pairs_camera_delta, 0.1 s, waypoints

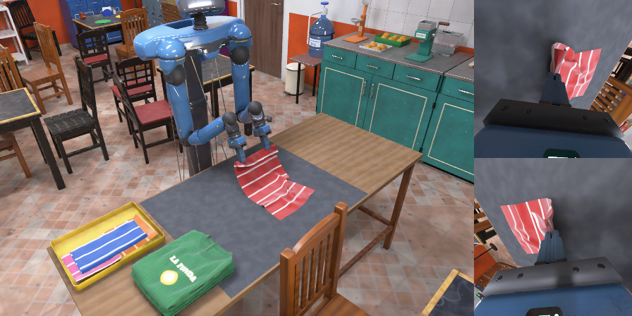R 29 11 1829, 30 92 25, -58 -3 81, 2. L 160 -56 1922, 30 92 25, 58 3 -81, 2. Base. Camera 1981, -3 -83 -56

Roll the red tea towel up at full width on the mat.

R: position x=+4 y=-52 z=-46 rotation rx=-7.7 ry=+4.1 rz=-5.6 grip=-1 | L: position x=+5 y=-51 z=-45 rotation rx=-7.8 ry=+4.1 rz=-5.5 grip=-2 | base forward=+0 left=+0 turn_left=+0.0
